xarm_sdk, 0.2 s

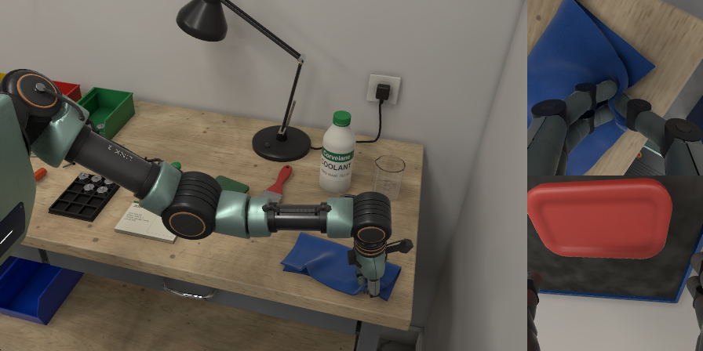R 655 -238 203, 34 -15 -93, 2 99 -15, 126, tips 0 -75 146, 12 74 147, -12 74 147. L 656 396 24, 8 24 -97, 39 -90 -19, 0, tips 0 7 146, 12 -7 147, -12 -7 146. Camera 639 -389 877, -21 77 -61, 96 27 1
right.set_servo_cartesian([654.7, -237.9, 202.9, -171.0, 19.8, -178.3])
right.set_gripper_position(850)
right.move_thumb(0.0, -74.9, 145.6)
right.move_index(11.5, 73.6, 146.7)
right.move_middle(-11.5, 73.6, 146.7)
left.set_servo_cartesian([656.1, 396.2, 24.3, -168.8, -9.3, 21.6])
left.set_gripper_position(0)
left.move_thumb(0.0, 7.1, 145.8)
left.move_index(11.5, -6.5, 147.4)
left.move_middle(-11.5, -7.1, 145.8)

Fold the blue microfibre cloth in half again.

right.set_servo_cartesian([655.2, -237.8, 202.8, -171.0, 19.8, -178.3])
left.set_servo_cartesian([664.5, 398.5, 38.1, -170.3, -9.7, 25.1])
left.move_thumb(0.0, -20.9, 127.8)
left.move_index(11.5, 17.2, 134.3)
left.move_middle(-11.5, 12.9, 135.6)
